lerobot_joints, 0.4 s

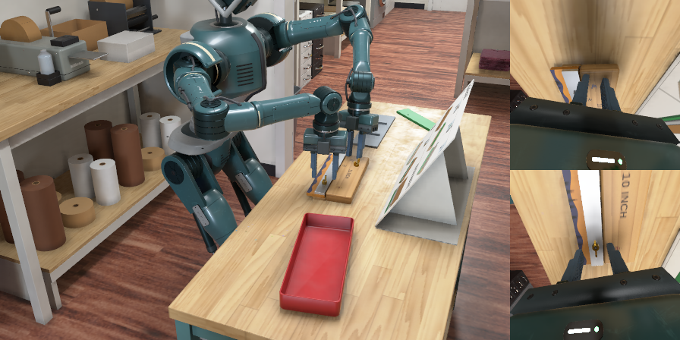R joints 86 48 -87 102 -93 91 -54, 466 -219 55, 0 0 -100, 96 29 0, 43. L joints 106 9 -118 85 -67 56 150, 480 -32 38, 3 -21 -98, 99 -10 5, 22. Torso joints 357. Base. Camera 991 -1451 760, -46 76 -46, 86 50 -3
{"right_j1.pos": 86.1, "right_j2.pos": 48.1, "right_j3.pos": -86.5, "right_j4.pos": 101.6, "right_j5.pos": -92.6, "right_j6.pos": 91.2, "right_j7.pos": -53.7, "right_grip.pos": 39, "left_j1.pos": 106.5, "left_j2.pos": 9.5, "left_j3.pos": -118.1, "left_j4.pos": 85.0, "left_j5.pos": -66.6, "left_j6.pos": 55.7, "left_j7.pos": 149.8, "left_grip.pos": 20, "t1.pos": 356.7, "forward.pos": 0.0, "left.pos": 0.0, "turn_left.pos": 0.0}

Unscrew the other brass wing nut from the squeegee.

{"right_j1.pos": 85.2, "right_j2.pos": 48.1, "right_j3.pos": -86.6, "right_j4.pos": 101.7, "right_j5.pos": -93.3, "right_j6.pos": 90.6, "right_j7.pos": -45.9, "right_grip.pos": 39, "left_j1.pos": 106.2, "left_j2.pos": 9.3, "left_j3.pos": -118.5, "left_j4.pos": 85.0, "left_j5.pos": -67.0, "left_j6.pos": 55.3, "left_j7.pos": 150.0, "left_grip.pos": 20, "t1.pos": 356.4, "forward.pos": -0.1, "left.pos": 0.0, "turn_left.pos": 0.0}
